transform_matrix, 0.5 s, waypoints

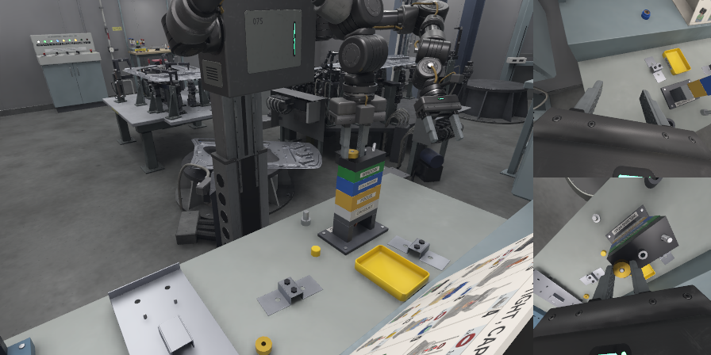R 532 -115 250, 0 0 -100, 43 90 0, 28. L 582 235 218, 62 -36 -70, -50 -86 0, 66. Base. Camera 953 -681 528, -71 54 -45, 61 79 -2
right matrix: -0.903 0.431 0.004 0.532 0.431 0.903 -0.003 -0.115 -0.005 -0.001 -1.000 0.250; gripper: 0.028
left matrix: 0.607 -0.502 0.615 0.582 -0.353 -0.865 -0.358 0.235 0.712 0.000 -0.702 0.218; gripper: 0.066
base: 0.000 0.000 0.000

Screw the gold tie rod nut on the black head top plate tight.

right matrix: -0.547 0.837 0.001 0.533 0.837 0.547 -0.003 -0.114 -0.003 -0.001 -1.000 0.250; gripper: 0.016
left matrix: 0.606 -0.504 0.615 0.582 -0.354 -0.864 -0.359 0.235 0.712 0.000 -0.702 0.218
